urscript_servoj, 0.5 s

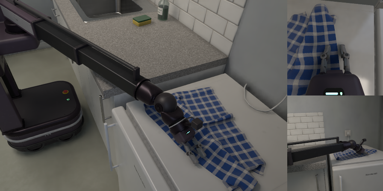R joints 68 306 306 -11 -34 -167, 492 -1174 868, 21 -81 -55, -97 -25 0, 24. Torso joints 476. Camera 152 -1450 1473, 34 67 -66, 90 -43 3
servoj([1.1946, 0.306, 0.306, -0.1868, -0.5979, -2.9221])
rq_move(168)
set_torso([0.476])

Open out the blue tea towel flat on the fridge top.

servoj([1.1962, 0.309, 0.309, -0.1633, -0.6396, -2.9369])
